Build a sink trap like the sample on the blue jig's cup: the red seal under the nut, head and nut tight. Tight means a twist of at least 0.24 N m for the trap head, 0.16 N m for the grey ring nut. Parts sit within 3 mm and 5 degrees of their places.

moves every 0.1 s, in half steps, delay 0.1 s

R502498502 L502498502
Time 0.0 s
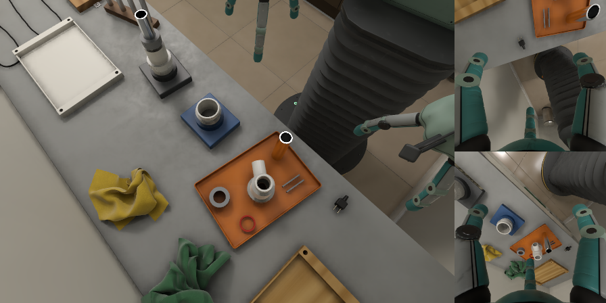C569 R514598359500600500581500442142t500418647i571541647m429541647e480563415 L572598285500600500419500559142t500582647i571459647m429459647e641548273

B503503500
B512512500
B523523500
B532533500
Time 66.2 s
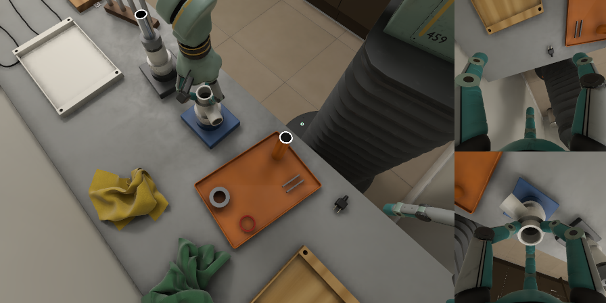C569 R482627335500600500430500572036t500474646i523514646m478513646e487573406 L578598251500600500419500559142t500582647i571459647m429459647e647548238

R502498500500526500500
R502500500500534500500t500518492i476486487m522487488
R502500500500536500500t500517493i477486488m520487489
R502500502500538500500t500518492i476486487m522486488
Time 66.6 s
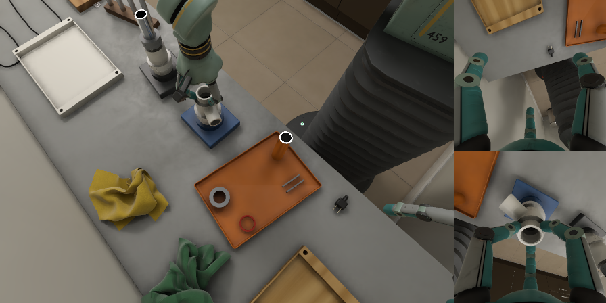C569 R482627335500600500439500579036t500475646i523513646m478513646e487573406 L578598251500600500419500559142t500582647i571459647m429459647e647548238

R502500502500536500500t500521490i473484484m525485485
R502500502500538500500t500523489i470482482m527483483
R502500502500538500500t500524488i469482481m529483482
R502500502500538500500
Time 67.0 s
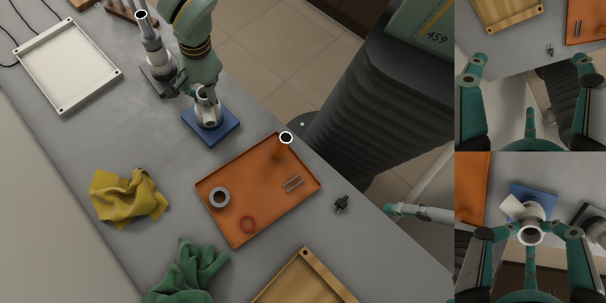C569 R482627335500600500457500590035t500475646i523514646m479513646e487574406 L578598251500600500419500559142t500582647i571459647m429459647e647548238

R502500502500538500500
R502500502500538500500
R502500502500536500500
R502498502500536500500
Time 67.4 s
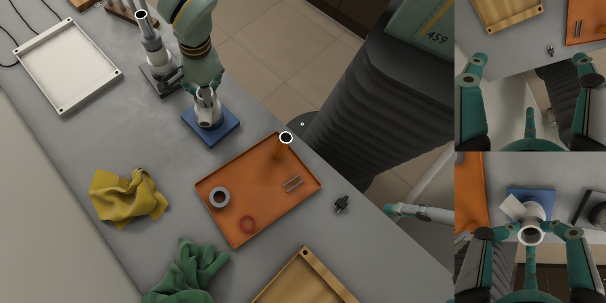C569 R482627335500600500474500597035t500475646i523514646m479513646e487575406 L578598251500600500419500559142t500582647i571459647m429459647e647548238

R502500502500536500500
R502500502500538500500
R502500502500538500500
R502500502500538500500
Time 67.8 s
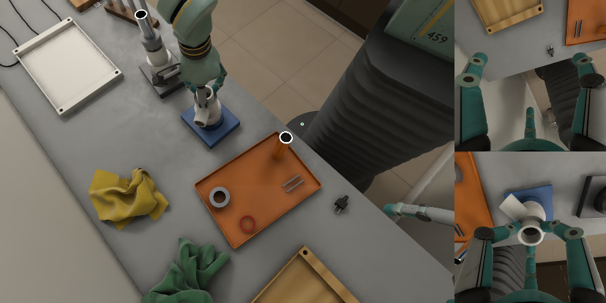C569 R482627335500600500497500600035t500475646i523514646m479513646e487575406 L578598251500600500419500559142t500582647i571459647m429459647e647548238

R502498502500538500500
R502500502500538500500
R502500502500534500500
R502500502500526500500m527481482
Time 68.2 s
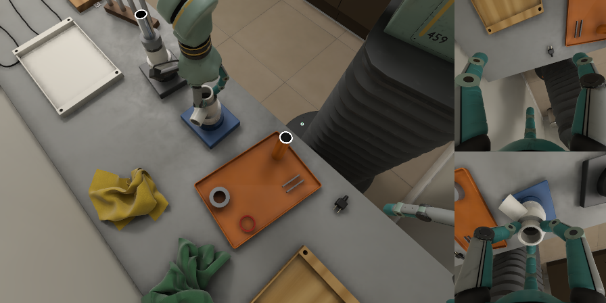C569 R482627335500600499518501598035t500475646i523513646m480514646e487576406 L578598251500600500419500559142t500582647i571459647m429459647e647548238

R502498502500498500500
hold
Ri467484481m526481483
hold
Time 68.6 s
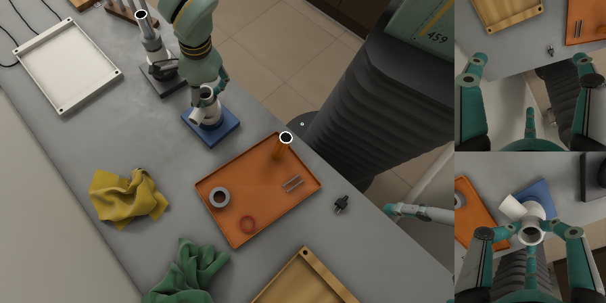C569 R482627335500600499523501597035t500475646i523513646m480514646e487576406 L578598251500600500419500559142t500582647i571459647m429459647e647548238

hold
R502498502500504500500
R502498502500506500500
R502498502500508500500
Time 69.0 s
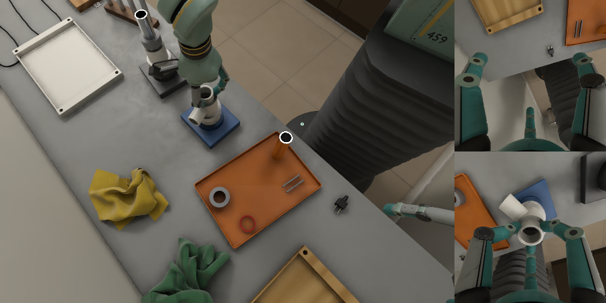C569 R482627335500600499523501597035t500475646i523513646m479513646e487576406 L578598251500600500419500559142t500582647i571459647m429459647e647548238

R502498502500510500500
R502498502500510500500
R502498502500510500500
R502498502500510500500i467485481m525480483
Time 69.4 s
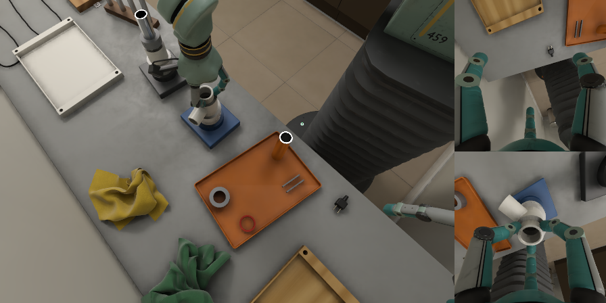C569 R482627335500600499527501596035t500475646i524512646m480514646e487576406 L578598251500600500419500559142t500582647i571459647m429459647e647548238

R502498502500510500500
R502498502500510500500
hold
R502498502500506500500
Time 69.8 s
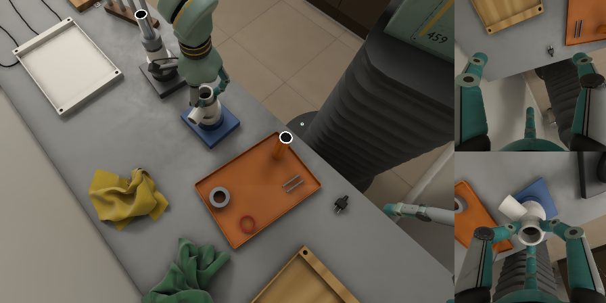C569 R482627335500600499531501595035t500475646i524513646m480514646e487576406 L578598251500600500419500559142t500582647i571459647m429459647e647548238

hold
R502498502500506500500
hold
R502498502500506500500
